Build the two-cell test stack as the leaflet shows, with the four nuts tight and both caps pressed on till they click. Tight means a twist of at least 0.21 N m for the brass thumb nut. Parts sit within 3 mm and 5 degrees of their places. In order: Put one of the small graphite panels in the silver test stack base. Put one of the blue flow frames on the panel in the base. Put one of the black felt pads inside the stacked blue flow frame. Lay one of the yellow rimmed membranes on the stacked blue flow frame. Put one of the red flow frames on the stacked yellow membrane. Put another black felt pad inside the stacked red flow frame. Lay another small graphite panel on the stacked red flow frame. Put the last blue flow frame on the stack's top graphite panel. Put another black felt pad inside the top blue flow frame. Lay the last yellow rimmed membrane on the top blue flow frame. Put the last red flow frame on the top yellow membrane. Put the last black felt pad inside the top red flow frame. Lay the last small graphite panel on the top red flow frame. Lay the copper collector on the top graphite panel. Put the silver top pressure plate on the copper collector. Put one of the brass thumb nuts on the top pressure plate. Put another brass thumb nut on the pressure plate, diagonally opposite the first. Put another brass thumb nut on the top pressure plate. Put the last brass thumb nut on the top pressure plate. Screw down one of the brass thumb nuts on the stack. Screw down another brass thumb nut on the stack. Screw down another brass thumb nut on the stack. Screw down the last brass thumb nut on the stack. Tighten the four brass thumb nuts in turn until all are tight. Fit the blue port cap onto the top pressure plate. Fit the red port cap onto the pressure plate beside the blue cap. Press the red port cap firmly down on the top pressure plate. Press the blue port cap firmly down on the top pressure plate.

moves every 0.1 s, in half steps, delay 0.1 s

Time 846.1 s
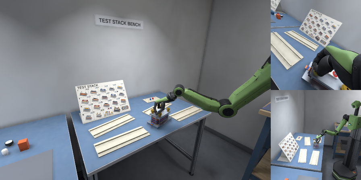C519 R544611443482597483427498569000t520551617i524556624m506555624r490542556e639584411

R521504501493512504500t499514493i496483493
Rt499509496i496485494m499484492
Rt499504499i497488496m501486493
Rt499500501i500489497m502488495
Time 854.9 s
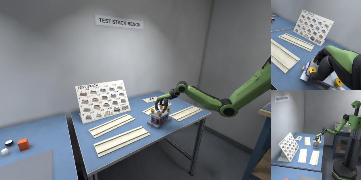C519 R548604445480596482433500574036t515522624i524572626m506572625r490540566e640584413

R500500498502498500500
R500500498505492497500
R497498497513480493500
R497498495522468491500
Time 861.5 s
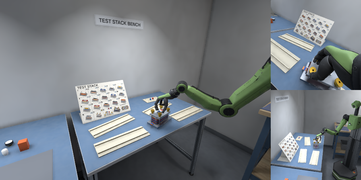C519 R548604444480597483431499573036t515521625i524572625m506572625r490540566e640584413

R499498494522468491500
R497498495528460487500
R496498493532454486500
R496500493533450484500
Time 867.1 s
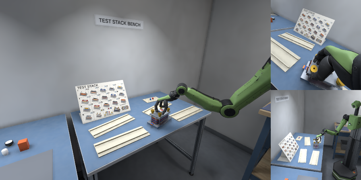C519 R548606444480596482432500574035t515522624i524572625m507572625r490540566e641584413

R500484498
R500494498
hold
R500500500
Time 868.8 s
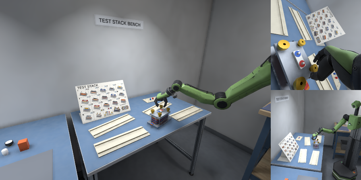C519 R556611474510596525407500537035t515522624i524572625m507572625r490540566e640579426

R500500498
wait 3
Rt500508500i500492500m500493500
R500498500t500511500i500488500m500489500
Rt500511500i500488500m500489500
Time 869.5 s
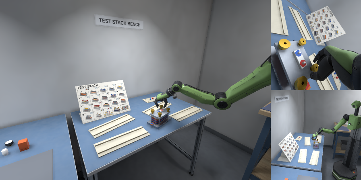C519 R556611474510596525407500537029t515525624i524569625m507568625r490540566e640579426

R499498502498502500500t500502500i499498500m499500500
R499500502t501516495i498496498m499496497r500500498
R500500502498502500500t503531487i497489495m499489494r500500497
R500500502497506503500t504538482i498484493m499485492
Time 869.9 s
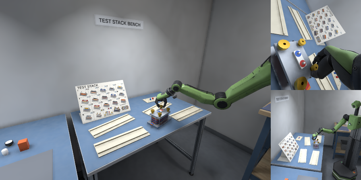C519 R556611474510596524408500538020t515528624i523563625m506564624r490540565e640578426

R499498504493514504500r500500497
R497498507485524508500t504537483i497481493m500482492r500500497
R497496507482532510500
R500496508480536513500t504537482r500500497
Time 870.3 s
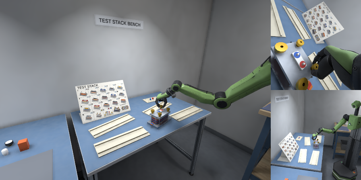C519 R556611474509598515413500550018t515530624i523562625m506563624r490540561e639577427

R502498508481538515500i498483493
R504498507481538517500t506538482r500501497
R504498507484538518500
R504498507484538520500
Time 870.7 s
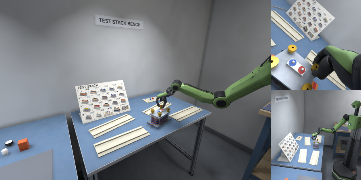C519 R556611474500600500430500572018t512529624i524560625m508564624r490541558e640578428

R506498507484538520500t509538482i497485494r500501499
R508500506485536522500
R508500506487534524500
R507500504489528521500t510539481r500501499
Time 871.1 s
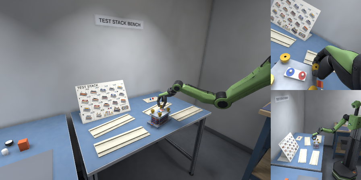C519 R556611474483598491451500587018t512529624i524560625m508564624r490542557e644580429

R505500505492520516500
R505500503496512509500
Rt511539481i497484493m497481492r500501500
R503500503
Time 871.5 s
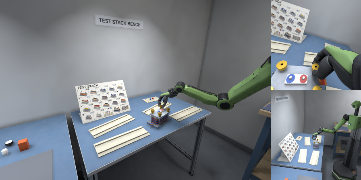C519 R556611474472595489461500592018t512530624i524561625m508564624r490543556e647581428

hold
Rt508530488i498488495m499486494
Rt502511497i499496498m500495498
Rt499499500i500501500m501501500
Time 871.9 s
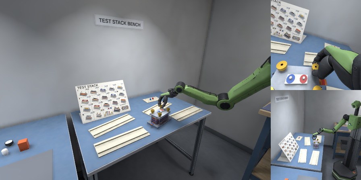C519 R556611474472595489461500592018t513529624i524561625m506564624r490543556e647581428

Rt499498500i500502500m501502500
Rt500498499i500503500m501503500
Rt500497499i500504500m500504500
Rt501493500i500509500m500507501r500498504
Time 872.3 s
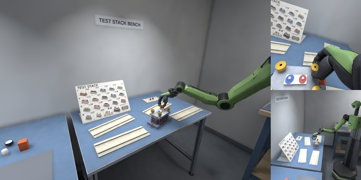C519 R557611475472595489462500593026t513525624i524565625m507567624r490543556e647581429

R500500500500500500500t502494500m499504501r500497506
R498500499t502497501i500505500r500497507
Rr500499506
Rt501502500m500501500r500500504
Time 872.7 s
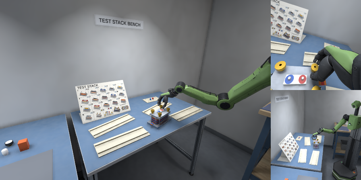C519 R557611475472595489462500593037t514520624i524572625m506571625r490540563e647581429

R500496500
R500492500r500500501
R500484500r500500501
R500476500501498496500
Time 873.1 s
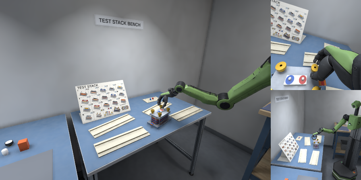C519 R556609475472595489462500593035t515522624i524572625m506572625r490540566e646580429

R500472498509482488500
R497472497520466481500
R495482495525456476500
R494494493527452473500
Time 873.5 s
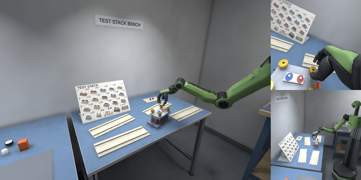C519 R557604475486599497443495582035t515522624i524572625m506572625r490540566e643579429

R494500493527450473500
R494500493527450473500
R494500493527450473500
R494504493525454476500
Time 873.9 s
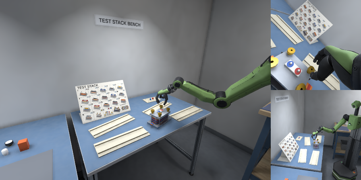C519 R556604474504599515416496554035t515522624i524572625m506572625r490540566e640578428

R497520495518466481500
R499532496510478489500
R500532498505490495500
R500524500
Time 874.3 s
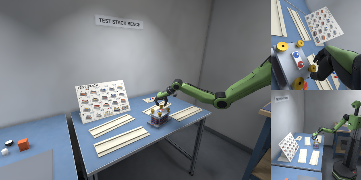C519 R556609474510596525407500537035t515522624i524572625m506572625r490540566e640578427

R500514500500500500500
hold
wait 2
Rt500507500i500492500m500492500
R500498500498502500500t500511500i500489500m500489500
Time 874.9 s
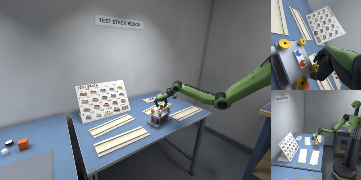C519 R556611474510596525407500537033t515523624i524571625m506571625r490540566e640578426

Ri500489500m500489500
Rt500502500i500495500m500496500
Rt501513496i499496498m500495497r500500499
R500500500498502500500t503528489i498490496m499489494r500500497
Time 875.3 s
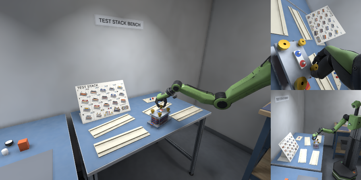C519 R556611474510596525407500538021t515527625i524562625m506564626r490540566e640578426

R500500500494508501500t505538482i497485493m499484491
R499498502491514504500r500500497
R499498504487524507500t505537482i497482493m500480491r500500497
R499496506482532510500
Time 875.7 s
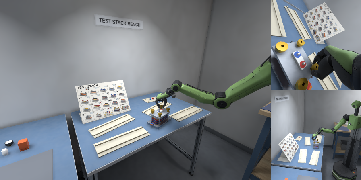C519 R556611474510598517412500547018t514530624i524561624m506564624r490540562e639578427

R499496506480536513500i497483494r500500497
R501498506481538515500t508538482r500501497
R503498505481538517500
R505498505484538518500t511539482i496486495m496480491r500501497
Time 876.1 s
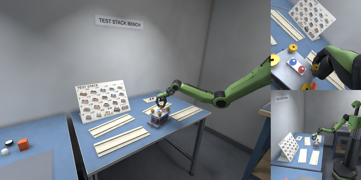C519 R556611474501600501428500569017t509530623i525559624m509564625r490541558e640577428

R505498505484536518500t513539481i496486494
R508498506484536520500
R508500506485536522500t516538481m497479490r500501499
R508500506487534522500
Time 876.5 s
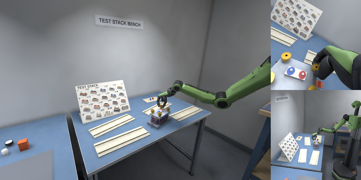C519 R556611474485599491449500586016t508531623i525559625m509565625r490542556e643579429

R507500504488528519500t518538482i496485493r500501499
R505500503492520516500
R502500501496510509500t519537481i496483492m494478489
hold
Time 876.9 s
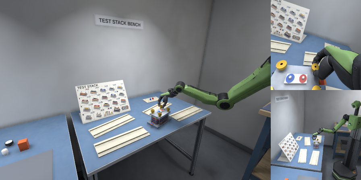C519 R557611474473596488462500592017t508531623i525561625m510564625r490543555e647581428

hold
Rt519537481i495481492m500481491
Rt514529489i496485495m501487495
Rt505510497i498495498m500495498
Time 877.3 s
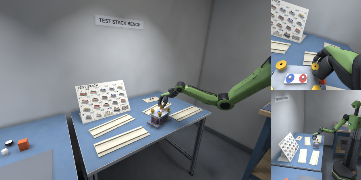C519 R557611475473596488462500592017t511531623i526562625m506563624r490543555e647581428

Rt499499500i500501500m498501500
Rt499498500i500502500m499502500
Rt500498500i500503500m499503500
Rt501497500i500504500m500504500
Rt504492500i499508500m501508500r500498505
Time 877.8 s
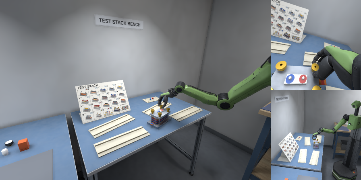C519 R557611475473595488462500592023t509527623i526565625m504565624r490543555e647581429

Rt505492501m502505501r500499505
Rt504496501m502503501r500499505
Ri499501500m501501501r500499506
hold
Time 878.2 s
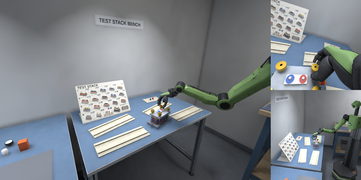C519 R557611475473595489462500593036t514520624i525572625m506571625r490541561e647581429

R500498500t501501500i499500500r500499504
R500492500r500500502
R500482500
R500476500501498498500
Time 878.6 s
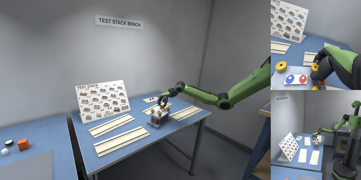C519 R557610475473595489462500593036t515521624i524572625m506572626r490540566e646580429

R498472499510482489500
R497474495520466479500
R494484493525456474500
R494494493527452473500
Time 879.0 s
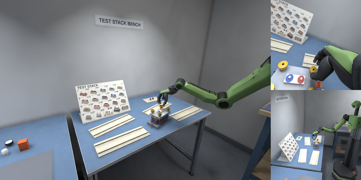C519 R557605474484599495447496585036t515521624i524572625m506572626r490540566e643579429

R494500493527450473500
R494500493527450473500
R494500493527450475500
R495504495525454476500
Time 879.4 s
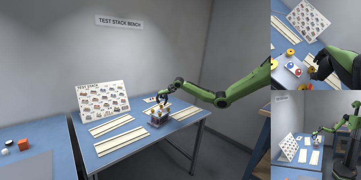C519 R556604474503599512419495558036t515521624i524572625m506572626r490540566e640578428

R497518497518466481500
R497532497510478489500
R500534498503490495500
R500524498
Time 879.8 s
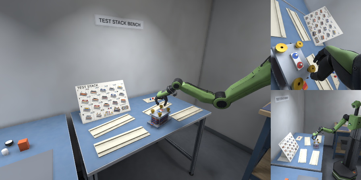C519 R556609474510596525407500537036t515521624i524572625m506572626r490540566e640578427

R500512500
hold
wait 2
R502500500t500508500i500492500m500491500
Rt500512500i500488500m500487500
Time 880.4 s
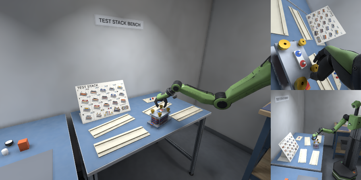C519 R556611474510596525407500537035t515521624i524572625m506572626r490540566e640578426

Rt500512500i500488500m500487500
Rt500502500i500494500m500497499
Rt501508498i499497499m500494497
R500500500498502500500t502524491i498490496m499488493r500500498
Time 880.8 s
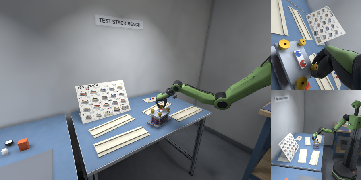C519 R556611474510596525407500537021t515527625i524562626m506564627r490540566e640578426

R500500500495508503500t504538483i497483492m499481490r500500497
R500498502491514506500t505540481i497481492m499479490
R501498504487524507500i497481492m499479489r500500497
R501498506482532510500r500500497
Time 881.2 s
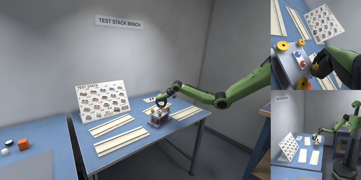C519 R556611474509598519411500545018t515529624i524561625m507563626r490540563e640578427

R501498506480536513500m498478489
R504498507481536515500t507539481i496483493r500500497
R506498507481538517500
R506498507481538517500t511540481i497485494r500501497
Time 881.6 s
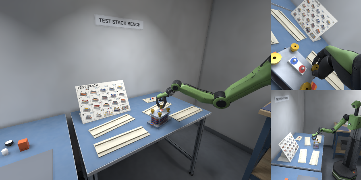C519 R556611474502600504425499566016t510530624i524559625m503563625r490540560e640578428

R506498507484538518500
R508498508484536520500
R508498506485536522500t515538482i496484493r500501498
R508498506485534524500
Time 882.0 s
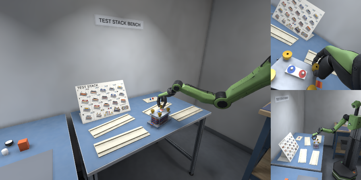C519 R556611474488599492445500584014t507532623i525559625m503563625r490541557e643579428

R508500506489528521500
R508500506492520516500t519537482i495484492m502477489r500501500
R507500504496512509500
Rt521537482i495483492m501476488
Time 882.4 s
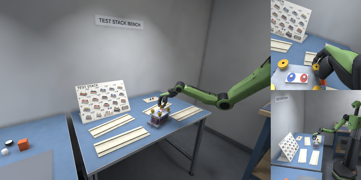C519 R556611474473596489460500592014t505532622i525559625m506564626r490543556e647581428

Rt521536482i495481491m498477489
hold
Rt515529489i497483494m498484493
Rt503511497i498494498m495493497
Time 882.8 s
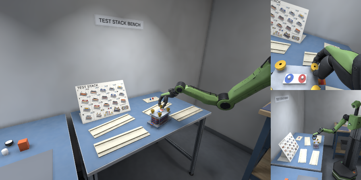C519 R557611475473596489462500592016t510531624i526561625m511562625r490543556e647581429

R495498497t498500500i499501500m497500500
Rt499498500i499502500m499502500
Rt500497500i499503500m499503500
Rt501497500i499504500m499504500
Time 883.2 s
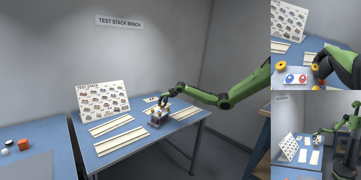C519 R557611475472595489462500592020t507528624i525564626m507564626r490543556e647581428

R500500498t505491500i499509500m499510500r500498504
R502500500t506493501i500507500m500507500r500497506
Rt505496501r500497507
Rt503500501r500499506
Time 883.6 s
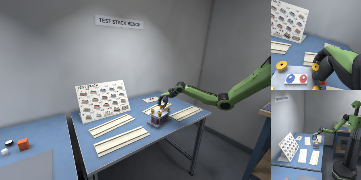C519 R557611474472595489462500592036t512521624i524572626m506572626r490540561e647581428

Rt502501500
R500498500
R500494500r500500501
R500482500
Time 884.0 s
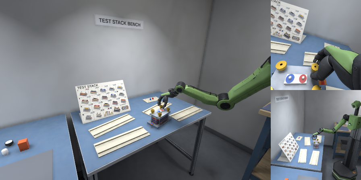C519 R557611475472595489462500592036t514522624i524572626m506573626r490540565e647581429

R500474500501498498500
R498472499509482488500
R495472495520466479500
R494482493525456476500
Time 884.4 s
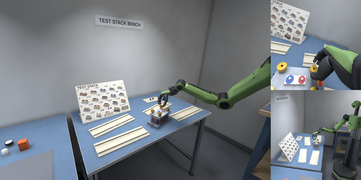C519 R557606475479597492454497589036t515522624i524572626m506573626r490540566e645579429

R494494493525452474500
R494500493527452473500
R494502493527450473500
R494500493527450473500
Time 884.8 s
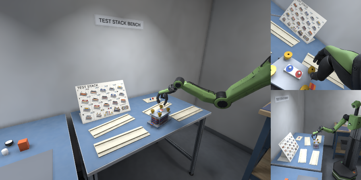C519 R557604474499600507425494565036t515522624i524572626m506573626r490540566e641578428

R495504495525454476500
R497518497518466481500
R497532497510478489500
R500532498
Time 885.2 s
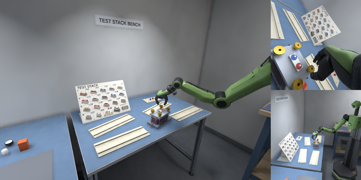C519 R556607474509597524408499540036t515522624i524572626m506573626r490540566e640578427

R500526500
R500512500500500500500
hold
hold
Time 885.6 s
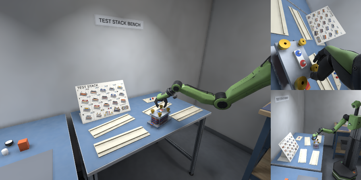C519 R556611474510596525407500537036t515522624i524572626m506573626r490540566e640579426

R500500500
Rt500504500i500494500m500495500
Rt500512500i500487500m500487500
R500500500i499486500
Ri499493499
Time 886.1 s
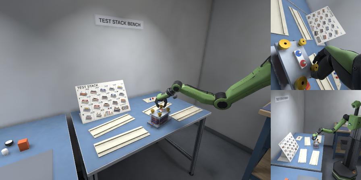C519 R556611474510596525407500537021t515527625i524563626m506564626r490540566e640579426

Rt501508498i499495498m500496498
R500502500498502500500t503523492i498488495m499489494r500501498
Rt504537483i497481492m499483490r500500497
R500500502496506501500t505540481i496479492m499481490
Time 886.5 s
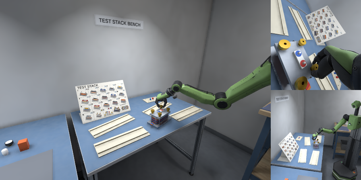C519 R556611474510596524408500538018t515529624i524561625m506563625r490540564e640579426

R499498502493514504500i496479491m499480490r500500497
R499498504485524508500t503536484i496480492m500481491r500500497
R502498508482532510500t505537483
R502498508480536513500t506539481i496480492m501480490r500500497
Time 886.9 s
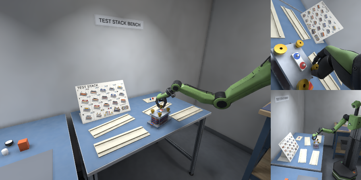C519 R556611474508599513415500553017t513529624i524560625m508563625r490540560e639578427

R504498507481538515500i496481492
R504498507481538517500t508540481r500501497
R506498509481538517500
R508498508484538518500t513540481i497484493m501478490
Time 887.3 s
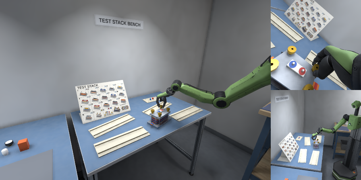C519 R556611474498600499432500574016t508530624i524558625m504564625r490541557e640578428

R510498508484538520500r500501499
R510498506485536522500
R507500504487534524500t515538481i495483492m498477489r500501499
R507500504489528521500
